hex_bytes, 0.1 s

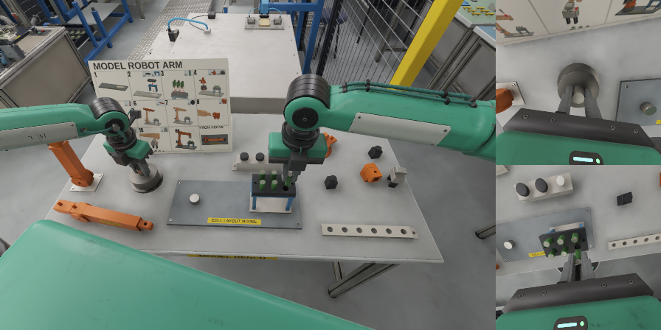R 99 448 316, 0 100 -1, 100 0 -3, 13. L -324 568 422, 0 100 0, 96 0 -29, 23. Base. Head 17 52. Camera 623, 0 79 61, 100 0 0

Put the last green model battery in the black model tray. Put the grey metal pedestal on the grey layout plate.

8047FB817800800800FFF800800800800800800FF1800800800800800
